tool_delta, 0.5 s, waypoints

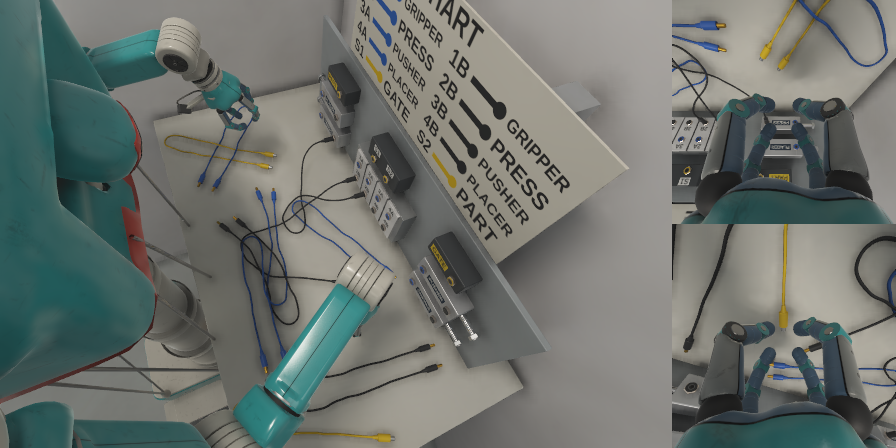R 90 696 169, 2 100 3, -15 -2 99, 32, tips 0 -23 123, 23 0 123, 0 23 123, -23 0 123. L -159 603 597, 40 90 17, -87 31 39, 31, tips 0 22 123, 22 0 123, 0 -22 123, -22 0 123. Base. Camera 764, 8 88 47, 100 -9 0

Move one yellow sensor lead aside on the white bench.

R509490555489490501499t500500500i500500500m500500500r500500500 L500500500500500500501t500501500i500500500m500500500r500500500 B500500500
